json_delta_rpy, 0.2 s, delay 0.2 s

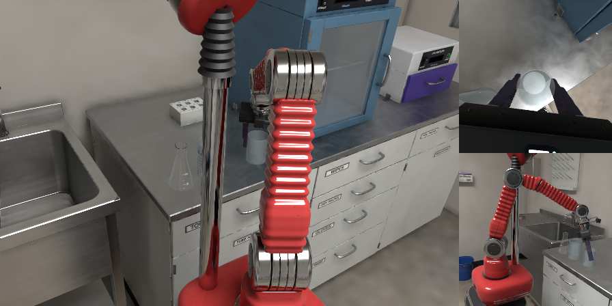R 319 468 85, 20 23 -95, 76 -65 0, 71. Camera -461 -457 802, 49 69 -53, 83 -56 6

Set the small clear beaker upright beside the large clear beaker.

{"arm": {"position": {"x": -11.1, "y": 5.4, "z": 1.7}, "rotation": {"roll": 0.0, "pitch": -0.5, "yaw": -6.0}, "grip": 0.48}}
